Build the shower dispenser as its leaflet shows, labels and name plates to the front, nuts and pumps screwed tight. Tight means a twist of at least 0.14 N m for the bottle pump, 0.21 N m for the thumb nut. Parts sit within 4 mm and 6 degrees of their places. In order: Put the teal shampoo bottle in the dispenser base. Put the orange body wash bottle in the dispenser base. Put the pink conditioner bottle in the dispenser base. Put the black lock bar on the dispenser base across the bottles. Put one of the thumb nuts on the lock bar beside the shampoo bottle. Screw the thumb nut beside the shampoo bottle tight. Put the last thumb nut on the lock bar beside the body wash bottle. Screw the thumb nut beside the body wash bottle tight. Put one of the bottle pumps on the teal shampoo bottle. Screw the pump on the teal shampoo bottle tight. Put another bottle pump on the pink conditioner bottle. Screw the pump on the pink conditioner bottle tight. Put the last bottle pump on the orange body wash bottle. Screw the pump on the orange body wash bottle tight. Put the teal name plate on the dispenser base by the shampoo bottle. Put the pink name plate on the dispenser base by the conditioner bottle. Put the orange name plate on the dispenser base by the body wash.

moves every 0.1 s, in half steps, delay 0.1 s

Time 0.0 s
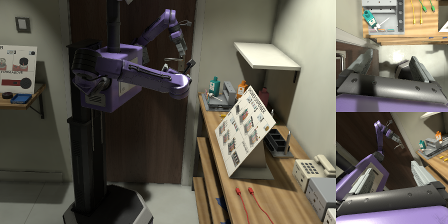C524 R515610603498507600592539499094e436585535 L530624741544590499484507402094e457629782

hold
R500496500 L500496500
R500484500e500484500 L500484500e500484500
R500468500e500468500 L500468500e500468500
R500452500e500452500 L500450500e500452500
R500438500e498444500 L498438500e504440500
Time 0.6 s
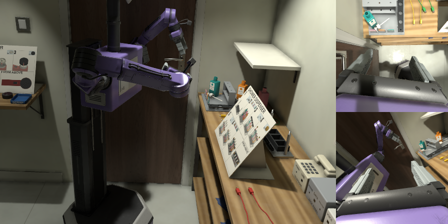C524 R515607603498507600592539499094e436583535 L530622741544590499484507402094e457627782

R500432500e498440502 L500432500e504436500
R500436500e498442502 L500436500e502438500
R500444500e500446500 L500446500e500444500
R500446500e500446500 L500446500e500446500
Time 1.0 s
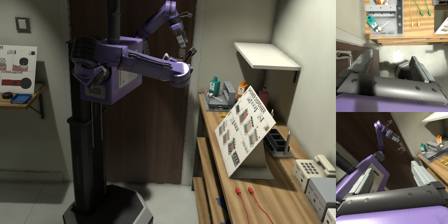C524 R515597603498507600592539499094e436573535 L530611741544590499484507402094e457617782

R500446500e500446500 L500446500e500446500
R498446500e500446500 L500444500e500446500
R498448500e500446500 L500446500e500446500
R500448500e500446500 L500448500e500448500
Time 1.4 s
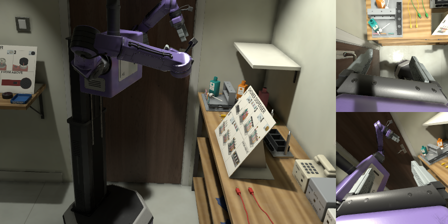C524 R515588603498507600592539499094e436565535 L530602741544590499484507402094e457608782

R500456500e502448498 L500456500e496454500
R500468500e504458498 L500470500e494466499
R500484500
hold
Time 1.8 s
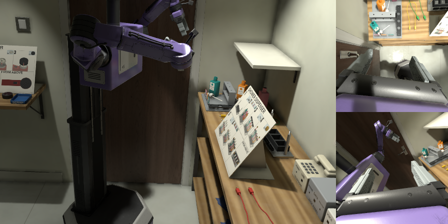C524 R515581603498507600592539499094e436556535 L530595741544590499484506402094e457600782

hold
L500498500
hold
hold
B504500500
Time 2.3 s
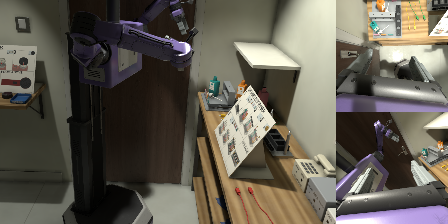C524 R515580603498507600592539499094e436555535 L530594741544590499484507402094e457600782

B514500500
B529500500
B543500500
B552500501
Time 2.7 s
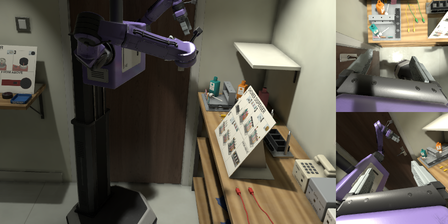C524 R521579601498507600592539499094e442555533 L536594739544590499484506402094e462600780

B557500501
L502500498 B557500501
B553500500
B543500500
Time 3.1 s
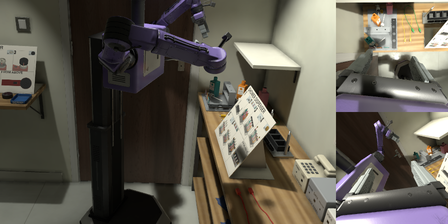C524 R547580591498507600592539500094e464555525 L561595730543590499484507402094e484600772

B530500500
B515500500
B504500502
B499500506
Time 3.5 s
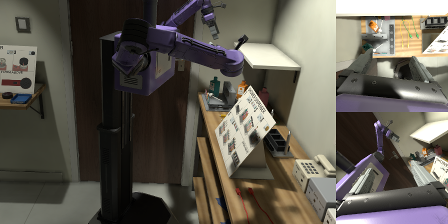C524 R558581587497506600592540500094e477555520 L572595726543590499484507402094e497599767

B498500512
B498500518
B499500524
B499500530
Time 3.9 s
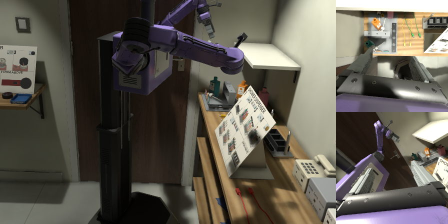C524 R557580592494507600592539503094e480555520 L566594731544590501488507401094e493599768

R500500502 L498500502 B498500535
B496500540
B496500544
B496500549
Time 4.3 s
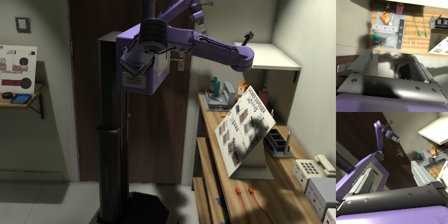C524 R562580602483507598591539514094e492555522 L555594741543590506499507400094e479600770

R502500501 B496500554
L502500501 B496500559
B496500563
B495500567
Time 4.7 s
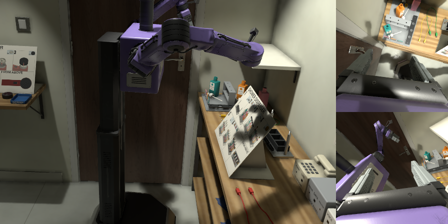C524 R566580619466507594587539529094e510555528 L536594754542590513516507401094e457600770

B495500570
B495500573
R500500500 B494500576
B494500579
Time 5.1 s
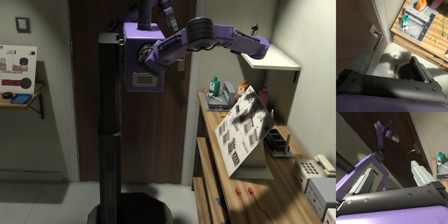C524 R567580641447507585579539547094e531555540 L509594767538590521536507407094e429600765

B494500581
L497500500 B494499583
B494499585
B494499586
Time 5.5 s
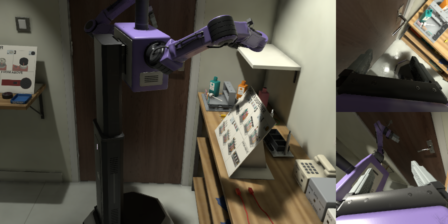C524 R562580665428507569565539565094e552555558 L475594773532590530558507419094e398600752

B494499586
B493499586
B493499586
B494499586
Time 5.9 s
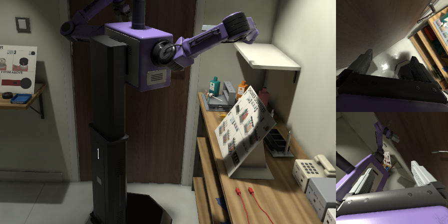C524 R551580689413507548547539579094e568555583 L438594771523590537577507437094e370600731

B494499585
B494499583
B494499581
B494499580
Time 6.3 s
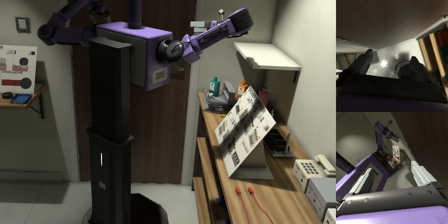C524 R534580709403507524525539589094e578555611 L404594759513590542591506458094e348600703

B494499578
B495499574
B495499571
B495499568
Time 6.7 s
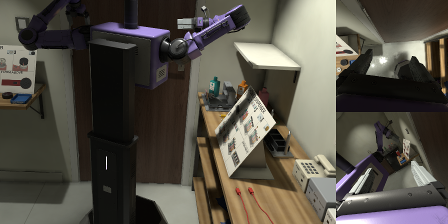C524 R515580722400507501504539592094e580555638 L377594742503590544598506480094e335600673

B496499565
B496499560
B496499556
L502500500 B496499551
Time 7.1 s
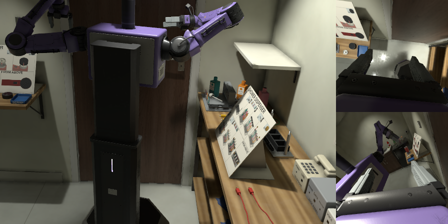C524 R497580730402507482486539591094e577555660 L358594723494590543600506499094e330600646

B497499547
B497499542
B498499537
B498499532
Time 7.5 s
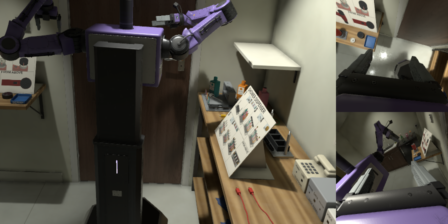C524 R483580733405507469474539588094e572555676 L347594707488590542599507513094e329600627

R503500499 L501498503 B499499526
B499500521
B499500515
L502500501 B499500510
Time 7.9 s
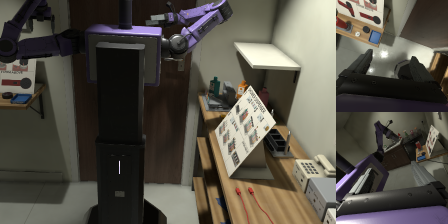C524 R476580734408507462467539586094e569555684 L342594698485590541598507520094e330600616

hold
R502500501
hold
hold
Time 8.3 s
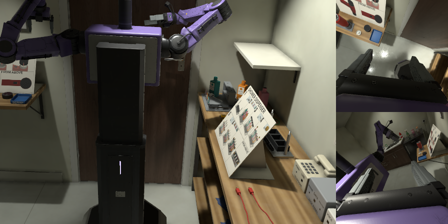C524 R475580734408507461466539586094e568555686 L341594697485590541597507522094e331599613

hold
L500500500
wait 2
E494500
E478500
E452501
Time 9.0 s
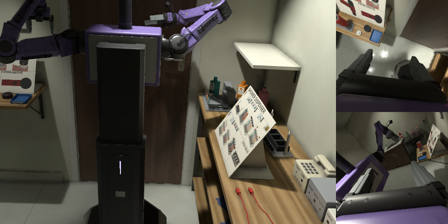C524 R475580734408507461466539586094e568555686 L341594697485590541597507522094e331599614

E423501
E394501
E370501
E351502
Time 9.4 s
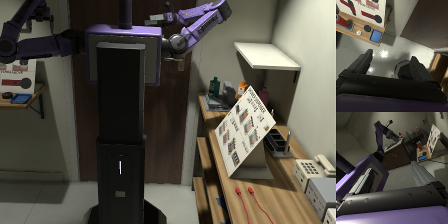C524 R475580734408507461466539586094e568555686 L341594697485590541597507522094e331599614

E338502
E333502
E335502
E344502
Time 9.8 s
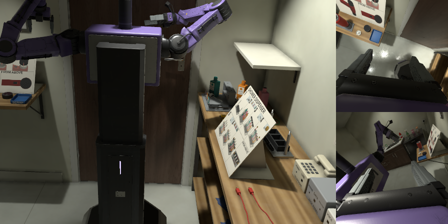C524 R475580734408507461466539586094e568555686 L341594697485590541597507522094e331599614

E360502
E382501
E410501
E441500
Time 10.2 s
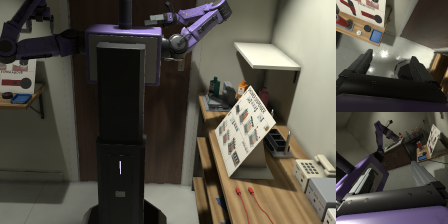C524 R475580734408507461466539586094e568555686 L341594697485590541597507522094e331599614

hold
hold
hold
hold
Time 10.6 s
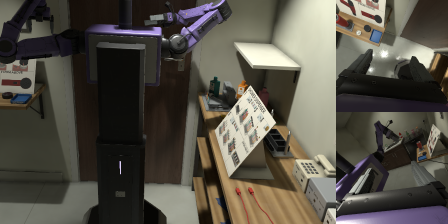C524 R475580734408507461466539586094e568555686 L341594697485590541597507522094e331599614

hold
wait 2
R512510501511496498460
R528522505524494495460
R548538507539488493470
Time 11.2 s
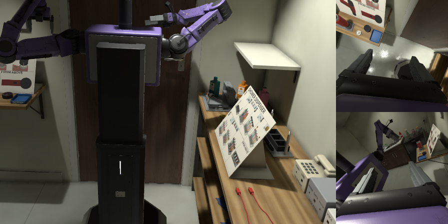C524 R476581734409508460466537586067e568555686 L341594697485590541597507522094e331599614

R561550511551482492500
R571558513562476492500
R577564514566470491500
R579566515568466492500
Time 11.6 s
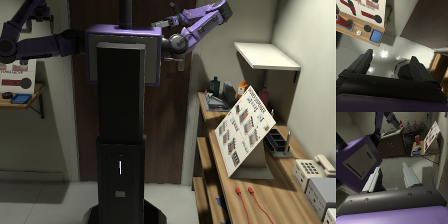C524 R486589736413524456458512590052e569556686 L341594697485590541597507522094e331599614

R580566517568464492500
R580566517567460494500
R580564519567456494500
R579566521565452493500
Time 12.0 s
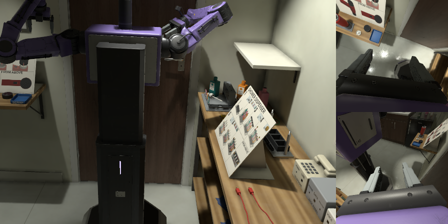C524 R499600739424545453441481578052e569558687 L341594697485590541597507522094e331600614

R579564523563450495500
R577564523559448494500
R577564523557446493500
R577562523555444493500
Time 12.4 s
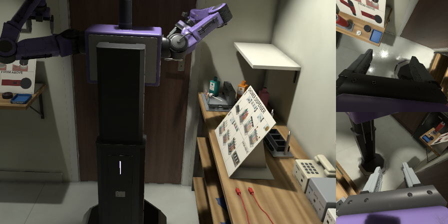C524 R512610743439563453422460548052e569560689 L341594697485590541597507522094e331600614

R576562525555442493500
R576560527551438492500e512526503
R576560527549436491500
R577560529546434490500
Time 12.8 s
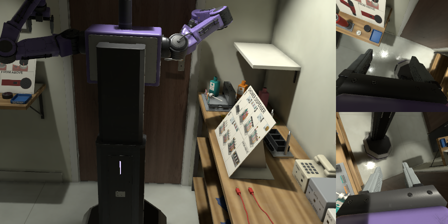C524 R524621747456579457411454506052e571563690 L341594697485590541597507522094e331600614

R577560531544434490500
R575560530542434488500
R575560530540432487500
R575560530537430484500
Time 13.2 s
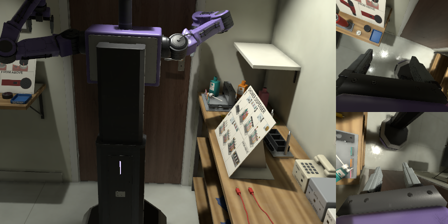C524 R537631751475591466415463463052e573568690 L341594697485590541597507522094e331600614

R574560532533430483500
R574558534529428480500e515534497
R575558537527428480500e515536497
R575558537524428477500e515538496
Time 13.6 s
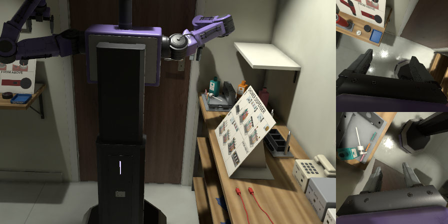C524 R549640757495597477435480427052e575573690 L341594697485590541597507522094e331600614

R575558537522428477500
R577558539519428474500
R577558539515428471500
R578558542512430468500
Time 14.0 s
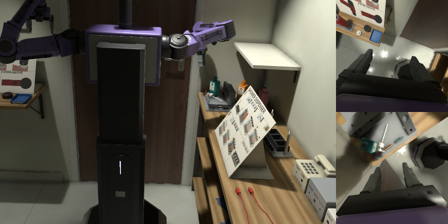C524 R562650763515598491468496405052e577579689 L341594697485590541597507522094e331599614

R578558542508432467500
R576556541504434466500
R571552538502440467500
R558542533501452471500
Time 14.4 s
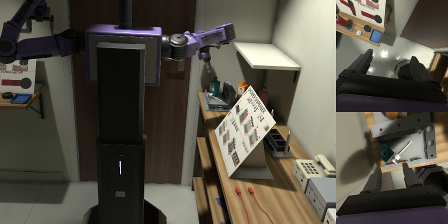C524 R575659770534594504506502400052e578583690 L341594697485590541597507522094e331600614

R543532525501464478500
R525518516501478486500
R513510507
hold
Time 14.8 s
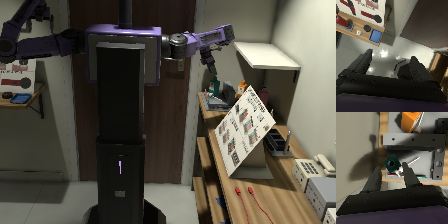C524 R582664774543589511525500403052e577585691 L341594697485590541597507522094e331600614

hold
hold
R506516501e502514499
R512528501e499514504
R518538502e499518506
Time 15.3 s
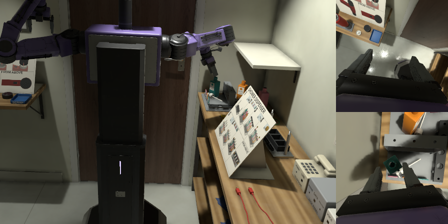C524 R582665774544589512526500404052e577586691 L341594697485590541597507522094e331599614

R517536504
R514530503
R510522502
R508518502
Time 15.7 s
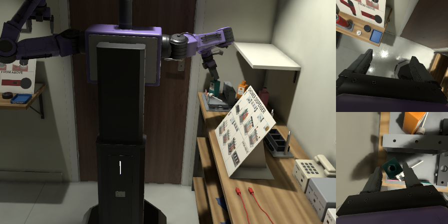C524 R585671774544589512526500404052e577588693 L341594697485590541597507522094e331599614

R508514502
R506510501
hold
hold
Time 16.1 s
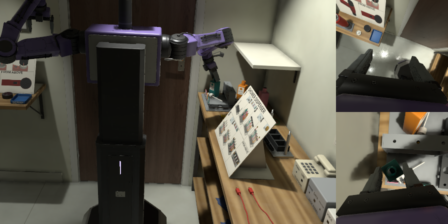C524 R586673775544589512526500403052e577589693 L341594697485590541597507522094e331599614

hold
R500500500500500500460
R500500500500500500460
R500500500500500500460
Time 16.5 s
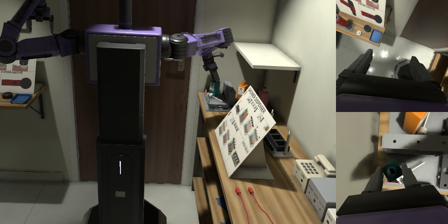C524 R586674775544589512526500404032e576589693 L341594697485590541597507522094e331599614

R500500500500500500478
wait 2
R502498500
R504494501
R512488501
R522482503
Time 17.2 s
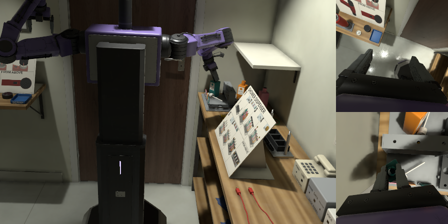C524 R587674775544589512526500404022e577589693 L341594697485590541597507522094e331599614

R530478505
R532478506
R526482504
hold
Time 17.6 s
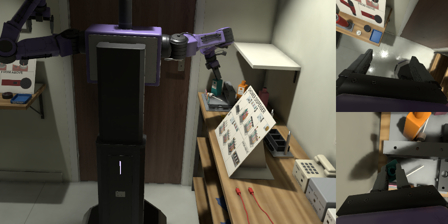C524 R591671775543589512526500403022e577588692 L341594697485590541597507522094e331599614

hold
hold
hold
R495478495501500506500
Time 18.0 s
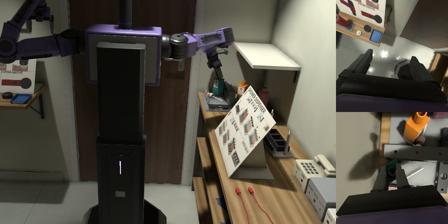C524 R592669776544589512526500404022e577588692 L341594697485590541597507522094e331599614

R488456489501500513500
R486424474499500520500
R485404459496498526500
R492390438491496529500
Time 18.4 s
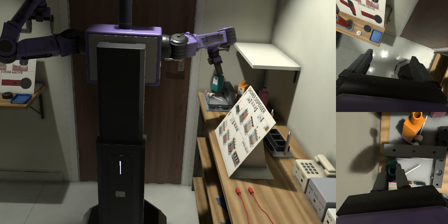C524 R591664774539591512526502404022e579587688 L341594697485590541597507522094e331599614

R496390421489494530500
R503396402487494528500
R508408389486492523500
R511420377487494520500
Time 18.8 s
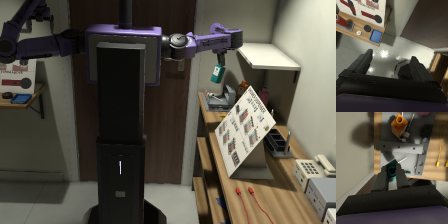C524 R591644760522597508529501404022e585586675 L341594697485590541597507522094e331599614

R511430371486494517500
R510440365486496515500
R511446363487498511500
R513452359487500509500e496562413
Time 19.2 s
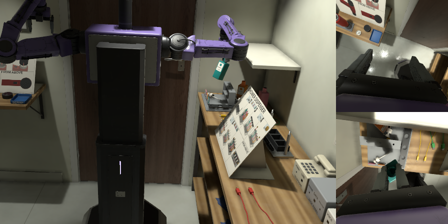C524 R592632739512599502532498405022e589595658 L341594697485590541597507522094e331599614

R514456357490502508500e491540407
R516458356488502507500e488510396
R516458356488504505500e484480389
R516456356489506503500e476456385
